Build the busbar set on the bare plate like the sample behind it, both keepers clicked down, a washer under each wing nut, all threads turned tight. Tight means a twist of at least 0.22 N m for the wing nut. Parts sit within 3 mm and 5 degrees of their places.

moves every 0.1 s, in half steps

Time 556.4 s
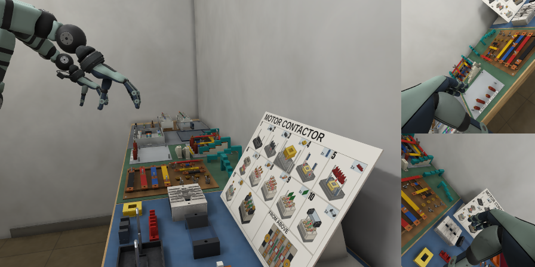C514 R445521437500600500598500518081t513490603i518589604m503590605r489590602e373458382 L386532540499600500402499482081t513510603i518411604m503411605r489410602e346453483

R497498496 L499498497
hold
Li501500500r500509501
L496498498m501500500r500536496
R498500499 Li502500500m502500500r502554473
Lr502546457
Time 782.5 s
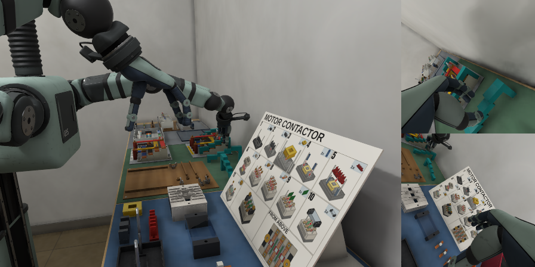C514 R482522369500600500589500546081t513490603i518589604m503590605r489590602e425494309 L526578529499600501502501400027t513480604i520441605m505441605r492466555e460507481

L496500505
L496500503
hold
L497504501
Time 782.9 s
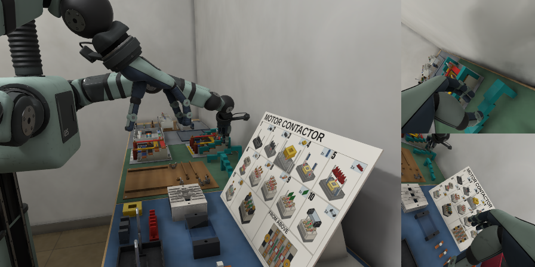C514 R482522369500600500589500546081t513490603i518589604m503590605r489590602e425494309 L526578530499600501502501400027t513480604i520441605m505441605r492466555e460507482

L498522504
L497538505499500502500
L497540505
L498532504
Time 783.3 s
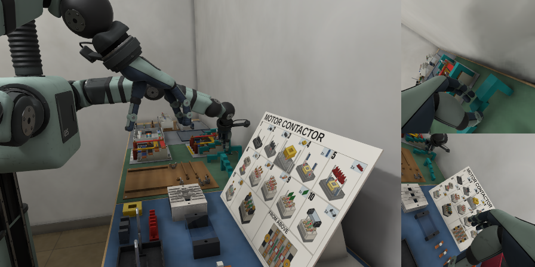C514 R482522369500600500589500546081t513490603i518589604m503590605r489590602e425494309 L526585530498600500502500400027t513480604i520441605m505441605r492466555e461513483

L497516501
hold
hold
hold
hold
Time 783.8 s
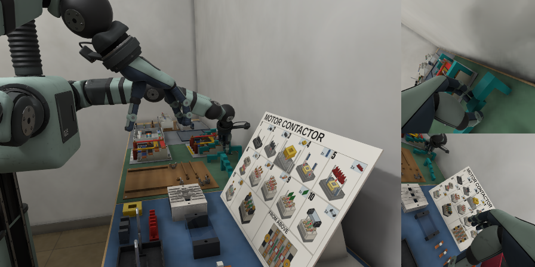C514 R482522369500600500589500546081t513490603i518589604m503590605r489590602e425494309 L526587530498600500502500400027t513480604i520441605m505441605r492466555e461514483

hold
Lt500496500i500503500m500504500
Lt500495500i500504500m500505500
Li500504500
Lt500496500i500504500m500505500
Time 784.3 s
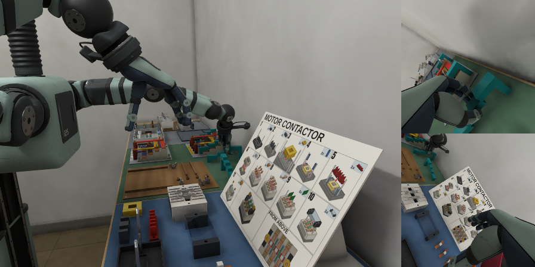C514 R482522369500600500589500546081t513490603i518589604m503590605r489590602e425494309 L526587530498600500502500400019t513476604i520445605m505445605r492466555e461514483

Lt500497500i500504500m500505500
Lt500497500i500504500m500505500
Lt500501500i500505500m500499500
Lt500496499i500501500m500502499
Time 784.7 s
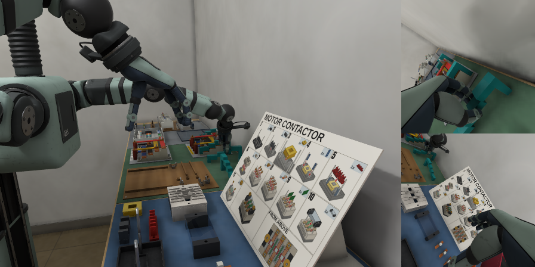C514 R482521369500600500589500546081t513490603i518589604m503590605r489590602e425494309 L526587530498600500502500400016t513477605i520448606m505447606r492466555e461514483

Lt501488496i499504498m500505497r500500498
Lt502480493i499507497m499509496
L495484502t502479493i498508497m499510496r500500497
L494460504t502481493
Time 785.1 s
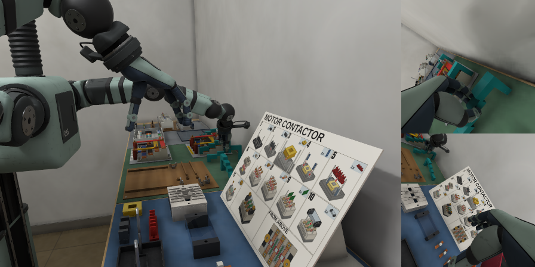C514 R482522369500600500589500546081t513490603i518589604m503590605r489590602e425494309 L526585530498600500502500400013t513474604i520448605m505448605r492466553e461513483

L481436513501496498500i498509497r500500498
L459422527i499509497r500500498
L436428542500496500500t501482494r500500498
L419444554498494499500
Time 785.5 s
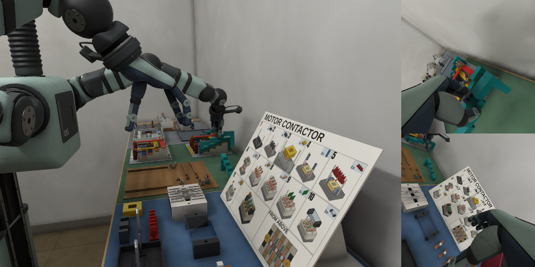C514 R482522369500600500589500546081t513490603i518589604m503590605r489590602e425494309 L517570536499600501505501400013t513474604i519448605m505448605r492466551e458496483

L409464561498494499500r500500498
L406476564500494500500e467434522
L406486562499494502500e471450524
L406492562499494502500r500499498
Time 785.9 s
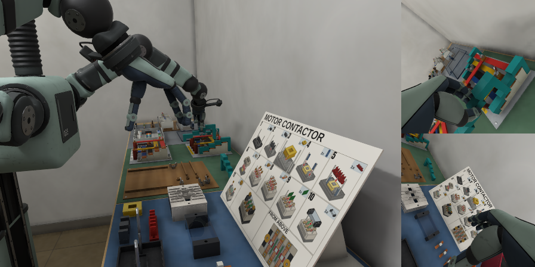C514 R482521369500600500589500546081t513490603i518589604m503590605r489590602e425494309 L497566549499600500509500400013t513474604i519448605m505448605r492466549e450480488

L406496562500496500500
L405494565500494500500
L405494565500494500500
L404496563500494500500r500499499
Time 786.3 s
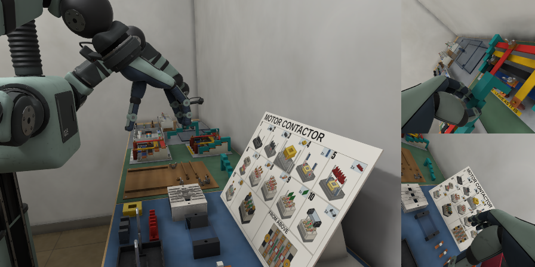C514 R482521369500600500589500546081t513490603i518589604m503590605r489590602e425494309 L478565563499600500513500401013t513474604i519448605m505448605r492465548e443473496

L404496563
L406494564502496501500
L406496564500494500500
L404500563500494500500
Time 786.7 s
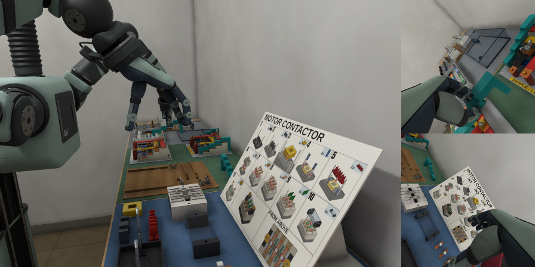C514 R482521369500600500589500546081t513490603i518589604m503590605r489590602e425494309 L458564576499600500516500401013t513474604i519448605m505448605r492464547e435468506

L406508562500494500500
L412520560
L425534551502496501500
L443546537502496501500
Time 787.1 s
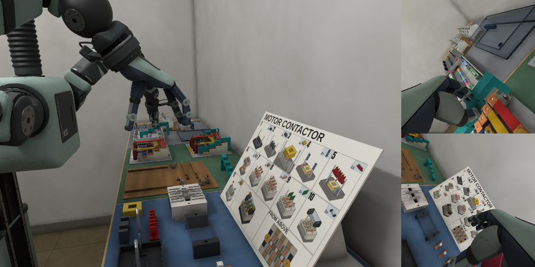C514 R482521369500600500589500546081t513490603i518589604m503590605r489590602e425494309 L441570588498600500519500402013t513474604i519448605m505448605r492464547e429469517

L465546523
L482540509500498500500
L493526501
L496510498
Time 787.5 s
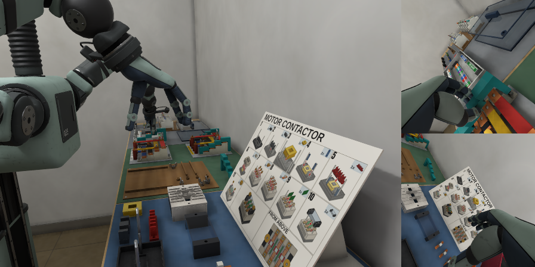C514 R482521369500600500589500546081t513490603i518589604m503590605r489590602e425494309 L437578590498600500520500402013t513474604i519448605m505448605r492464547e430474523

L498500499501500498500t500482494
hold
hold
L498500499502502501500
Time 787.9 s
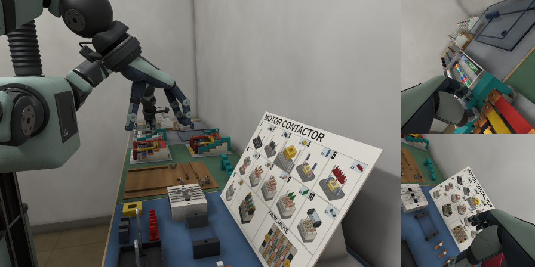C514 R482521369500600500589500546081t513490603i518589604m503590605r489590602e425494309 L437578590499600500520500402013t512474604i519448605m505448605r492464547e430475523

L499506497503506504500
L499510497503506504500
L501510498
L498510499
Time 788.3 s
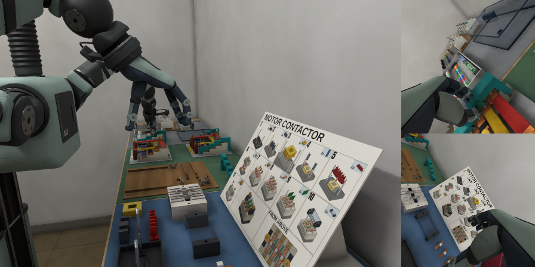C514 R482521369500600500589500546081t513490603i518589604m503590605r489590602e425494309 L438580590497600502517502402013t512474604i519448605m505448605r492464547e431476523

L498508499
L496510498
L498498499
L496496500
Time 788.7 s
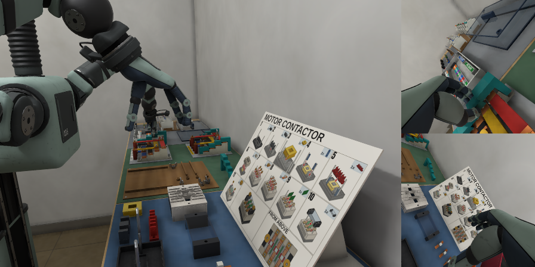C514 R482522369500600500589500546081t513490603i518589604m503590605r489590602e425494309 L438580590497600502517502402013t512474604i519448605m505448605r492464547e431477523

hold
hold
hold
hold
hold
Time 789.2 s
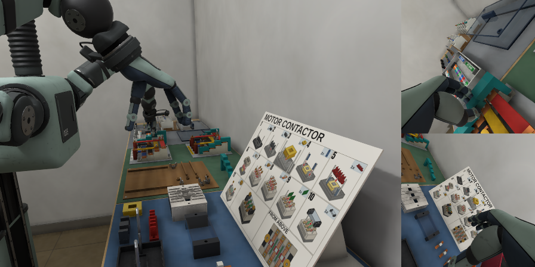C514 R482521369500600500589500546081t513490603i518589604m503590605r489590602e425494309 L438580590497600502517502402013t512474604i519448605m505448605r492464547e431476523

L498492499
L498488499
L498490499
hold
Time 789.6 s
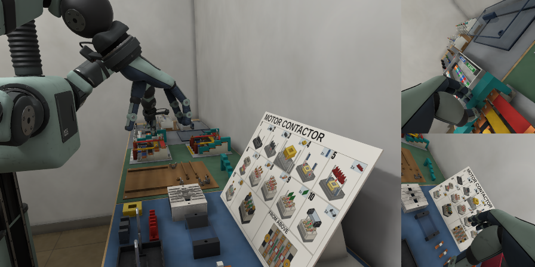C514 R482521369500600500589500546081t513490603i518589604m503590605r489590602e425494309 L438579590497600502517502402013t512474604i519448605m505448605r492464547e431475523

hold
hold
hold
hold
L497498496
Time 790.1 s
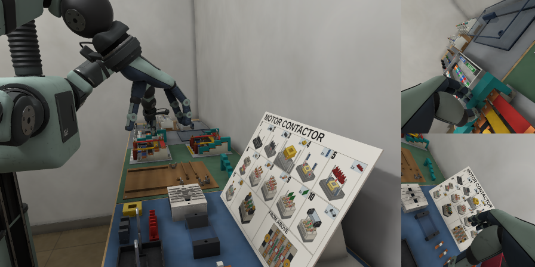C514 R482521369500600500589500546081t513490603i518589604m503590605r489590602e425494309 L438579590497600502517502402013t512474604i519448605m505448605r492464547e431475523

hold
L499498497
hold
hold
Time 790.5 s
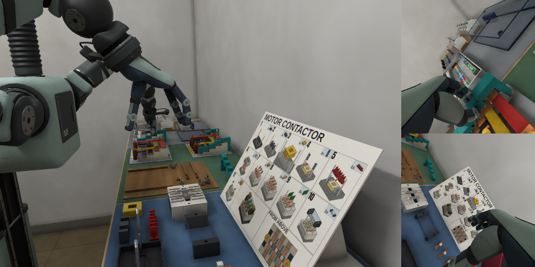C514 R482521369500600500589500546081t513490603i518589604m503590605r489590602e425494309 L438579589497600502517502402013t512474604i519448605m505448605r492464547e431475522

hold
L497500501499498502500
L499502502499496502500
L500504500499496502500
L498508499
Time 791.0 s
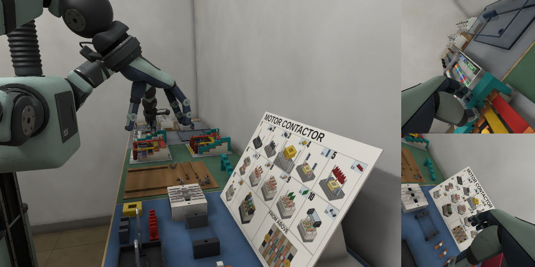C514 R482521369500600500589500546081t513490603i518589604m503590605r489590602e425494309 L438579589496600501519502402013t512474604i519448605m505448605r492464547e432476522

L498508499
L497508501
L497510501
L498510499
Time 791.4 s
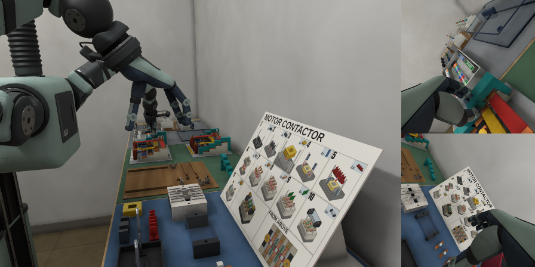C514 R482521369500600500589500546081t513490603i518589604m503590605r489590602e425494309 L438582589496600501519502402013t512474604i519448605m505448605r492464547e432478523

L498510499
L498508499
L498504499
hold
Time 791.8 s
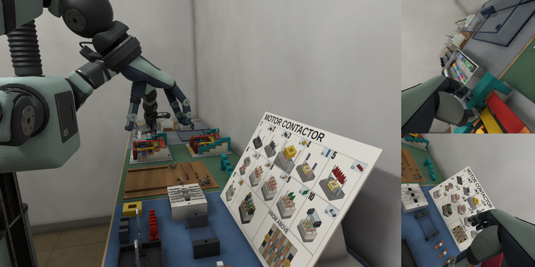C514 R482521369500600500589500546081t513490603i518589604m503590605r489590602e425494309 L438583589496600501519502402013t512474604i519448605m505448605r492464547e433479524

hold
Lt502477491i499511496m500512494
L496504498t505464480i497518492m499519489r500500501
L496506498t506458473i497522489m499522486
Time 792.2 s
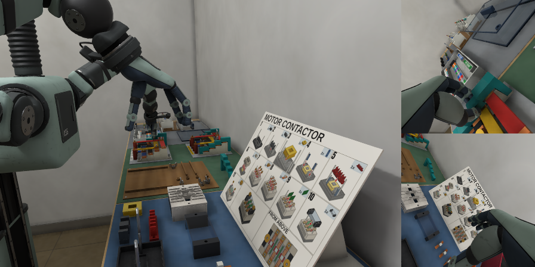C514 R482521369500600500589500546081t513490603i518589604m503590605r489590602e425494309 L438583589496600501519502402012t512473604i518448605m506449605r492464547e433479524

L496508498t507457472i497523489m498523486
L496512498
L496518498r500500499
L496522498
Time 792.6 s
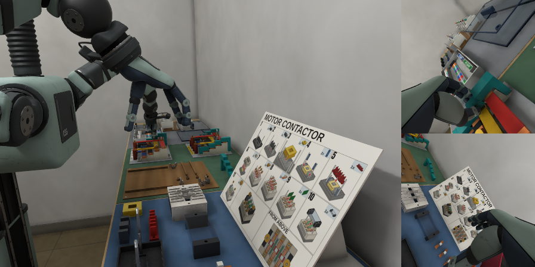C514 R482521368500600501589500546081t513490603i518589604m503590605r489590602e425494309 L438583589496600502519503402011t512472604i519449605m505449605r492464547e433480524

L496526498
L496530500
L496532500
L496534500
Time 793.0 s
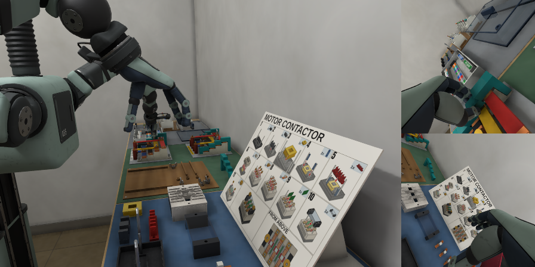C514 R482522368500600501589500546081t513490603i518589604m503590605r489590602e425493309 L438584589496600503519504402011t512472604i519449605m505449604r492464547e434481525

hold
L496526500
L496516498
L496506498
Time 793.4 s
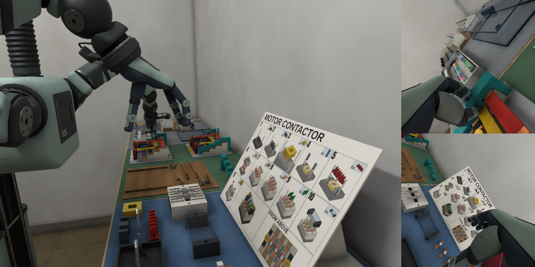C514 R482522369500600500589500546081t513490603i518589604m503590605r489590602e425493309 L438584589496600502519503402011t512472604i519449605m505449604r492464547e433480524

L496498498
L496496498498500499500
hold
hold
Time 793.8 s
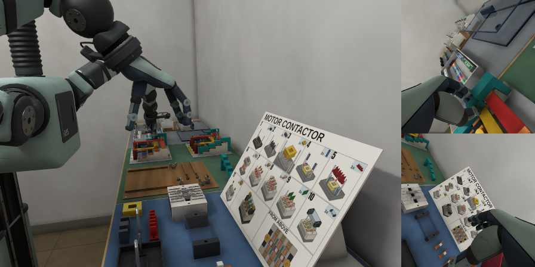C514 R482521369500600500589500546081t513490603i518589604m503590605r489590602e425494309 L438583589496600501519502402011t512473604i519449605m505449605r492464547e433479524

hold
Lt505466481i498518492m499518491
Lt501487496i499506498m500506498
Lt500501500i500499500m500499500
hold
Li500499500
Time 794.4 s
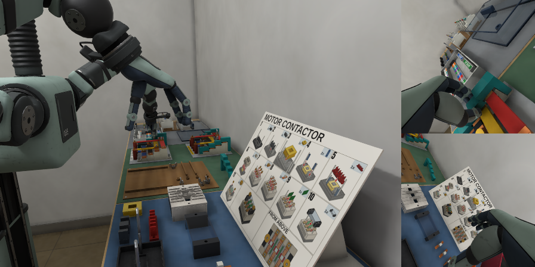C514 R482521369500600500589500546081t513490603i518589604m503590605r489590602e425494309 L438583589496600501519502402016t513475604i519446605m505447605r492464547e433479524

Lt500500499m500500499
Lt500502500i500498500m500498500
Lt500506500i500495500m500495500r500501502
Lt500505500i501494500m500495500r500502505
Lt500502500i501497500m500497500r500502506
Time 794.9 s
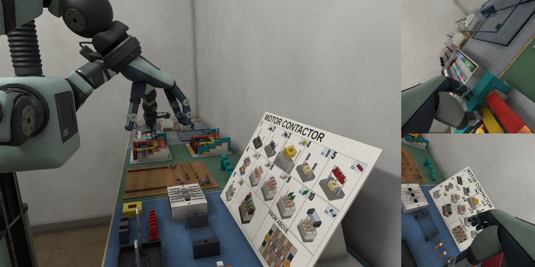C514 R482521369500600500589500546081t513490603i518589604m503590605r489590602e425494309 L438583589496600501519502402026t513480604i519441605m505442605r492466550e433479524

L498496499i501500500m500501500r500502505
L498476499i500502500m500501500r500500504
L502452496500504500500r500500503
L516434481500516500500i500501500
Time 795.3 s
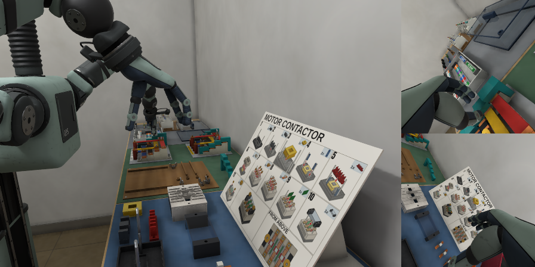C514 R482521369500600500589500546081t513490603i518589604m503590605r489590602e425494309 L438577589496600501517502401024t513479604i520443605m505443605r492466555e431475522

L531430457500528500500
L550446437500534500500
L562468425500536500500
L570488418498536499500
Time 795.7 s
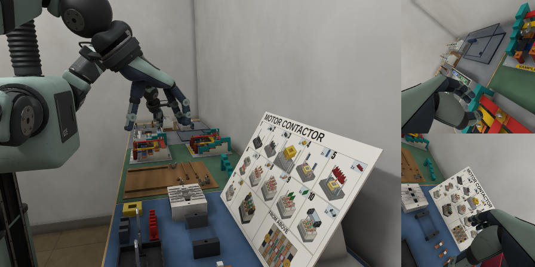C514 R482521369500600500589500546081t513490603i518589604m503590605r489590602e425494309 L450567575496600502492502400024t513479604i520443605m505443605r492466555e429465511

L571500416498536499500
L570504418498536499500
L568506417498536499500
L568506417500536500500
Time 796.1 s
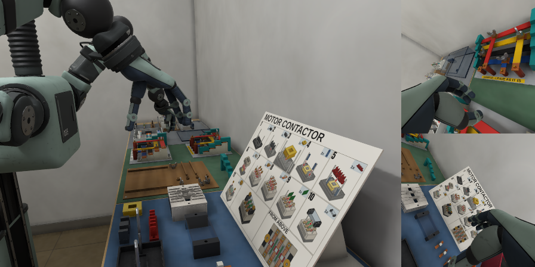C514 R482521369500600500589500546081t513490603i518589604m503590605r489590602e425494309 L465568558497600502466501406024t513479604i520443605m505443605r492466555e432463501

L568506417500536500500
L568506417498536499500
L568506417497536501500
L570504418498536499500
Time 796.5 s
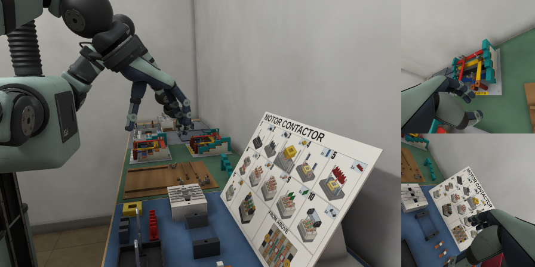C514 R482521369500600500589500546081t513490603i518589604m503590605r489590602e425494309 L480569540497600502442500418024t513479604i520443605m505443605r492466555e436464492

L567504419498536499500
L567506419498536499500
L567506419498536499500
L567504419498536499500
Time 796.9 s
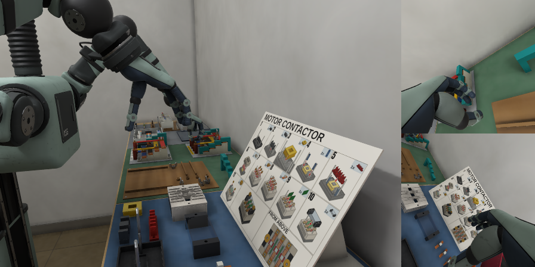C514 R482521369500600500589500546081t513490603i518589604m503590605r489590602e425494309 L495571522498600502423499437024t513479604i520443605m505443605r492466555e439466486

L566504421498536499500
L566506421498536499500
L567506419498536499500
L566506421501534498500
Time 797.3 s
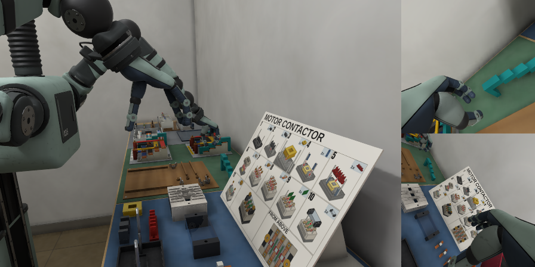C514 R482521369500600500589500546081t513490603i518589604m503590605r489590602e425494309 L510572505498600502409499459024t513479604i520443605m505443605r492466555e443470481

L562506425501532498500
L553510434498530499500
L543516447498526499500
L526522468498518499500
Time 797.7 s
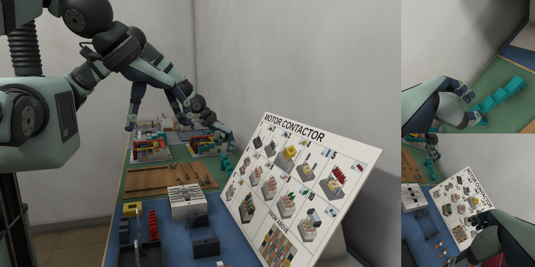C514 R482522369500600500589500546081t513490603i518589604m503590605r489590602e425494309 L521575491499600502402499479024t513479604i520443605m505443605r492466555e447476478

L515524483498510499500
L505516494
hold
hold
hold
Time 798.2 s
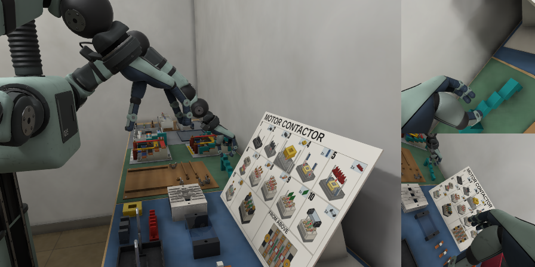C514 R482522369500600500589500546081t513490603i518589604m503590605r489590602e425494309 L523578490499600501402499481024t513479604i520443605m505443605r492466555e450479478

hold
hold
L497498505
hold
hold
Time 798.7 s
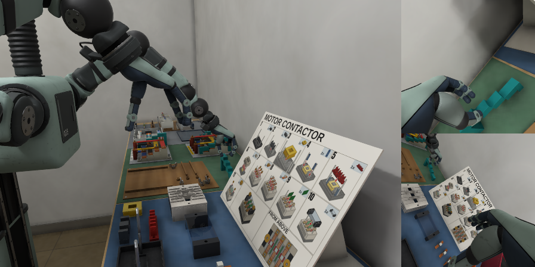C514 R482522369500600500589500546081t513490603i518589604m503590605r489590602e425494309 L523578490499600501402499481024t513479604i520443605m505443605r492466555e450479478

hold
L499518502501500498500t500502500i500498500m500498500
L499538502
L499542502
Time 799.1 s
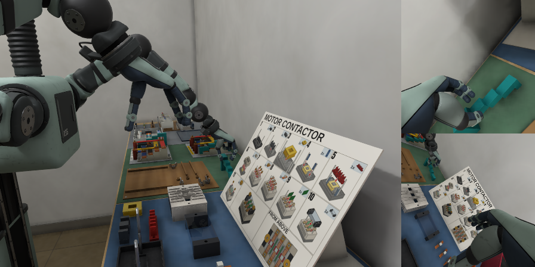C514 R482521369500600500589500546081t513490603i518589604m503590605r489590602e425494309 L523583490499600501402500481027t512480604i520441605m505441605r492466555e451482478

L499530502
L497516501
hold
hold
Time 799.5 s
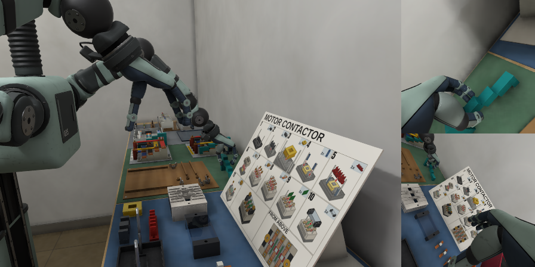C514 R482521369500600500589500546081t513490603i518589604m503590605r489590602e425494309 L523587490499600501402500481028t512481604i520441605m505441605r492466555e453484479

hold
Lt500498500i500501500m500502500
Lt500495500i500505500m500505500
L496500503
Lt500496500i500505500m500505500
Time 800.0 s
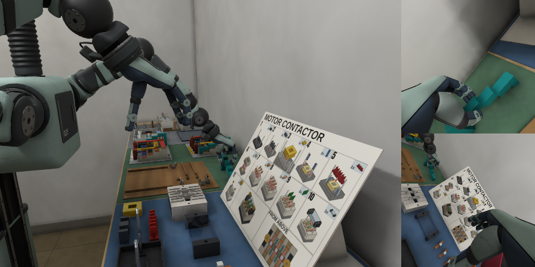C514 R482522369500600500589500546081t513490603i518589604m503590605r489590602e425494309 L523587490499600501402500481021t513477604i520444605m505444605r492466555e453484479

Lt500496500i500505500m500505500
Li500505500m500505500
Lt500501500i500505500m500501500
L497498501500502500500t500496499i500502499m500502499
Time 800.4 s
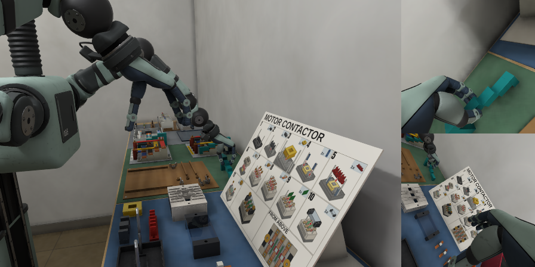C514 R482521369500600500589500546081t513490603i518589604m503590605r489590602e425494309 L523587490500600501402500481016t513476605i520448606m505448606r492466555e453484479

Lt501487496i499504498m500505497r500500498
Lt502479493i498507497m499508496
L497496501m499508496r500500497
L494476504500506500500i499509497m499509496
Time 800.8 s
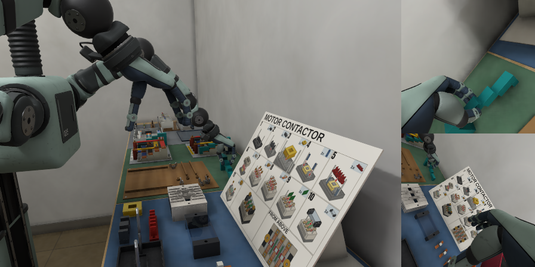C514 R482522369500600500589500546081t513490603i518589604m503590605r489590602e425494309 L523587490499600501402500482013t513474604i519448605m505448605r492466553e453484479

L484456510500516500500r500500498
L459450529500530500500i499510497r500500498
L433458548500542500500r500500498
L416472560498550499500e470466568
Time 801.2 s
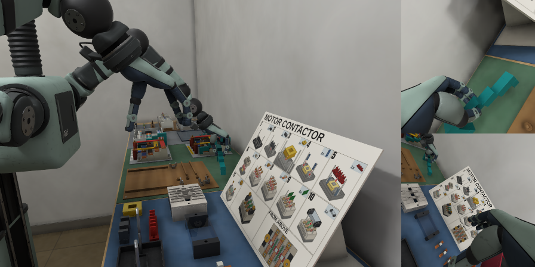C514 R482522368500600501589500546081t513490603i518589604m503590605r489590602e425494309 L515578495499600502400499502013t513474604i520449605m505449605r492466551e447475485

L410486564498552499500r500500498
L407494565500552500500
L408496563500552500500
L408494563500554500500r500499498
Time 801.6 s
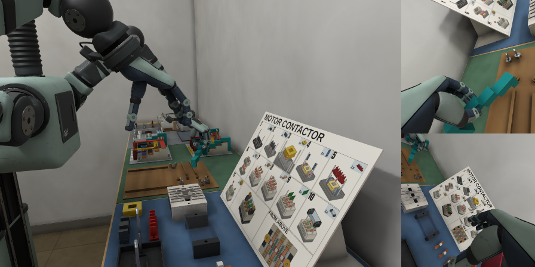C514 R482521369500600500589500546081t513490603i518589604m503590605r489590602e425494309 L496576508500600501408500539013t513474604i520449605m505449605r492466549e441472501

L406494564500554500500
L408496563500552500500
L407496565499552502500
L408496563499552502500r500499500
